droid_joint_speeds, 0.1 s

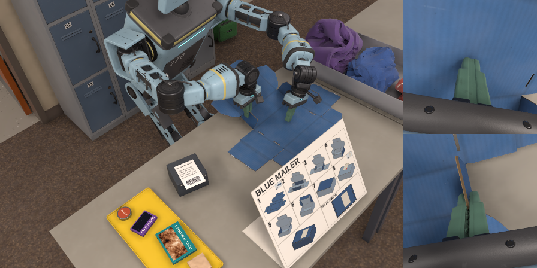R joints 123 22 -97 97 -88 84 -98, 502 -64 74, 1 0 -100, -13 -99 0, 2. L joints 113 15 -93 58 -76 74 -148, 622 59 16, -9 -32 -94, -11 -94 33, 0. Torso joints 366. Base. Camera 1207 -1018 1188, -50 48 -72, 76 65 -9

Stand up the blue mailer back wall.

[-0.15, -0.27, 0.15, -1.02, 0.61, 0.41, -0.76, 1.00, 0.00, 0.00, 0.00, -0.02, 0.00, 0.00, -0.01, 1.00, 0.000, 0.000, 0.000, 0.00]
